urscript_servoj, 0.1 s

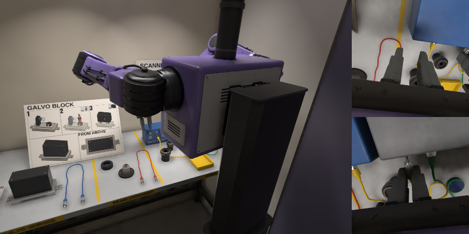R joints 113 7 24 102 96 28 78, 465 -126 63, 11 3 -99, -15 -99 -4, 12. L joints 96 18 60 86 84 67 35, 509 35 132, -1 -10 -99, -15 -98 10, 28. Torso joints 839. Base. Camera -374 448 627, 76 -51 -41, -54 -84 5
servoj([1.9654, 0.1260, 0.4172, 1.7839, 1.6683, 0.4848, 1.3647]) # right
rq_move(221) # right
servoj([1.6824, 0.3118, 1.0385, 1.4983, 1.4688, 1.1737, 0.6186]) # left
rq_move(180) # left
set_torso([0.839])
set_base([0.000, 0.000, 0.0000])

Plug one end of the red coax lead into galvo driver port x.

servoj([1.9356, 0.1397, 0.4273, 1.7306, 1.6976, 0.5031, 1.2958]) # right
rq_move(255) # right
servoj([1.6805, 0.3103, 1.0381, 1.4956, 1.4692, 1.1733, 0.6176]) # left
set_base([0.000, 0.000, -0.0004])
